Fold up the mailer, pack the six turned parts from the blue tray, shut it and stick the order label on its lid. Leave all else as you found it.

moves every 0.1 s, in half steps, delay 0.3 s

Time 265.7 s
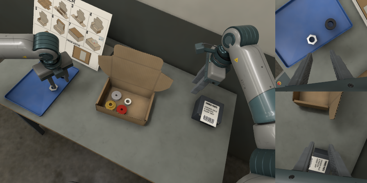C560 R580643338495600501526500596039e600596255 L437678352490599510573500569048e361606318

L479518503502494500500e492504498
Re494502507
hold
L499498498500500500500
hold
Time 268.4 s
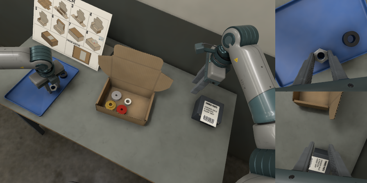C560 R580643338495600501526500596039e600596255 L427697354489599509565500576036e357615316

L497478497502500499500
L499456498502502499500
L509428496502506499500
L528414495500514500500
L558414490500520500500
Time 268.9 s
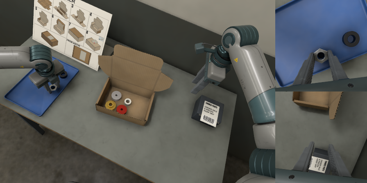C560 R580643338495600501526500596039e600596255 L427695354489599509565500576035e356614316

L584426486500526500500
L601440484500530500500
L607452484500534500500
L614458483502538500500
L616464482502540500500
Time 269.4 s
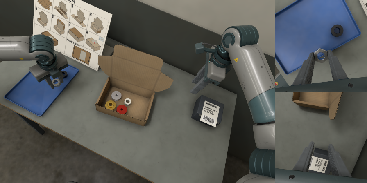C560 R580643338495600501526500596039e600596255 L438681353491599510575500567035e364606319

L618470481502540499500
L620476483500540498500
L622480484500540498500
L622484484500542500500
L622488482500540500500
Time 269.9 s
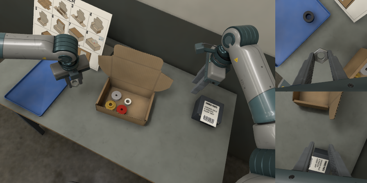C560 R580643338495600501526500596039e600596255 L461674350494599513589500545035e382603323

L620492481502536499500
L620496481502534499500
L620498481502532499500
L622498482500532498500
L622498482500530498500
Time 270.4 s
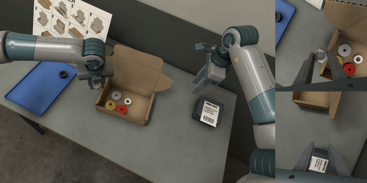C560 R580643338495600501526500596039e600596255 L486672347497599514598500520035e403602324

L620498483500530498500
L618498483502530499500
L619500479502528499500
L620506475502524499500
L602526479502516499500
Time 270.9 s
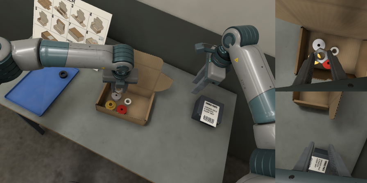C560 R580643338495600501526500596039e600596255 L510673344500599514600500499035e426603320

L578550487502510499500
L549578494
L527598499
L512598501
L504586501
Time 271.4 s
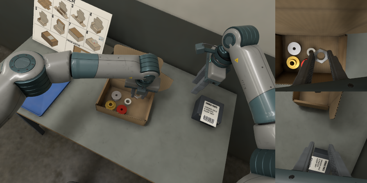C560 R580643338495600501526500596039e600596255 L529679341502599514599500488035e444607312

L500562498500502500500
L499542498
hold
hold
hold
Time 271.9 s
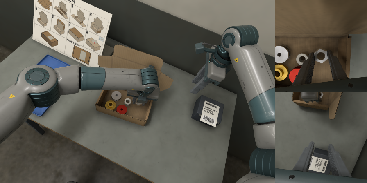C560 R580643338495600501526500596039e600596255 L531696342502599514599500487035e448617310

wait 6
L495500497
L495502497500500500514
L495502497500500500508
hold
hold
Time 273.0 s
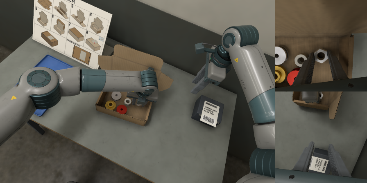C560 R580643338495600501526500596039e600596256 L531697341502599514599500487036e448618310

L497498497
hold
L497494497
L499476498
L498454500500498500500
L498422501
L493398502
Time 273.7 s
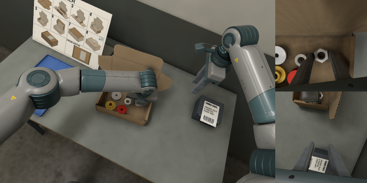C560 R580643338495600501526500596039e600596256 L531697341502599514599500487043e447618310

L480392505
L465400508
L434422516500502500500
L405446523500504500505
L387468529498506500500
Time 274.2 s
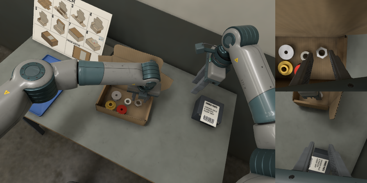C560 R580643338495600501526500596039e600596256 L530682342502599514599500488043e444607312

L380486533498506500500
L380496535498506500500
L381502536500506502500
L381500538500506502500
L379498537500506502504
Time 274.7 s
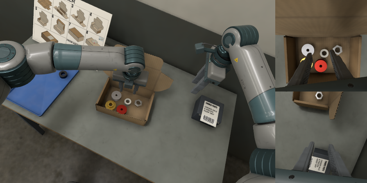C560 R580643338495600501526500596039e600596256 L511673347503599514599499485048e423603320

L380498535500506500500
L382500534500506500497
L384500534500506500500
L385502537500506502500
L384504541498506501500
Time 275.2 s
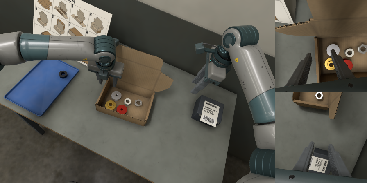C560 R580643338495600501526500596039e600596255 L488673355503599514598500480052e401603324

L382508542498506501500
L380512544500506500500
L380514542
L383518538500504500500
L386522535500504500500
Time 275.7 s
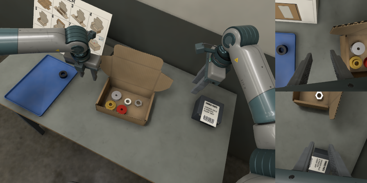C560 R580643338495600501526500596039e600596255 L466675363503599514597500476049e381604323

L393532533500504500500
L401542533500504500500
L416548528
L433546520
L458534512
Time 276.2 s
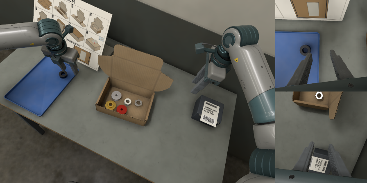C560 R580643338495600501526500596039e600596255 L444679370504599514596499473049e365607319

hold
hold
hold
hold
hold
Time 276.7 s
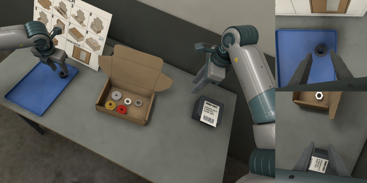C560 R580643338495600501526500596039e600596255 L433687374505599513596499472049e360611318

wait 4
L502520500500502500500
L505540505
L509558506
L509558506
L507542504
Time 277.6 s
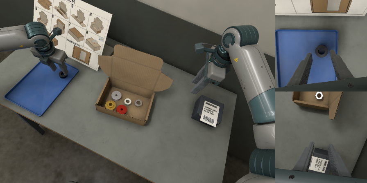C560 R580643338495600501526500596039e600596255 L434689374504599513596500472049e360612318

L504524501
L500508500502502500500
L498502500502500500481
L499498498
L499498498500500500500
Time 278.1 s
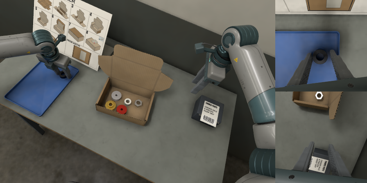C560 R580643338495600501526500596039e600596255 L435697376504599513596500471049e363617318

hold
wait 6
L498476500
L499452498
L510426492
L525414482
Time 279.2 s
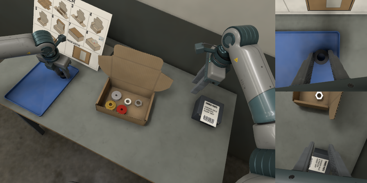C560 R580643338495600501526500596039e600596255 L435697376504599513596500471039e363616318

L553416468
L577422456e553456518
L592438447
L597448444
L598460440
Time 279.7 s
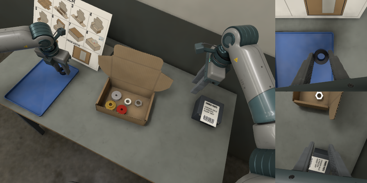C560 R580643338495600501526500596039e600596255 L440684373504599514596500471039e365609319

L600464441
L605468438498500500500
L608472439
L609478437
L609484437
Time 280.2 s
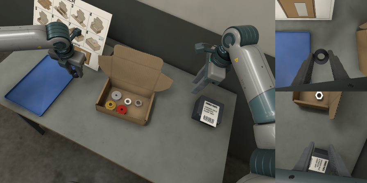C560 R580643338495600501526500596039e600596255 L459675362504599514596500471039e379604323

L606490438
L608494441
L605496442
L606496440
L606496438
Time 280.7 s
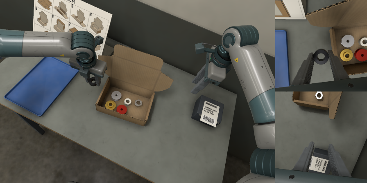C560 R580643338495600501526500596039e600596255 L481672351503599513596500471039e397602324

L609496437
L610498439
L609500443
L611504444
L609512443
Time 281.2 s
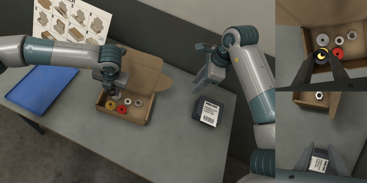C560 R580643338495600501526500596039e600596255 L503672339503599513596500471039e418602322

L591530449
L568552461
L537580476
L515600489
L503598495
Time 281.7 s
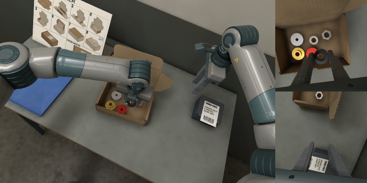C560 R580643338495600501526500596039e600596255 L524675329503599513596501471039e437605316

L497584497
L497560495
L499542496
L499524496
hold
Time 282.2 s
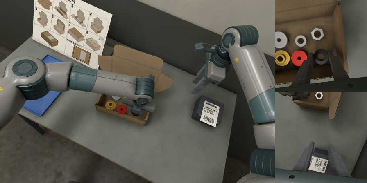C560 R580643338495600501526500596039e600596255 L527693327504599513596500471039e440615314

hold
hold
hold
L496500499
L496504499500498500514
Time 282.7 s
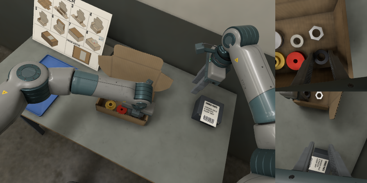C560 R580643338495600501526500596039e600596255 L527697327504599513596500471039e440617314

L496504499500498500508
hold
L497500497
L497496497
L495480497502500500500
L490456498
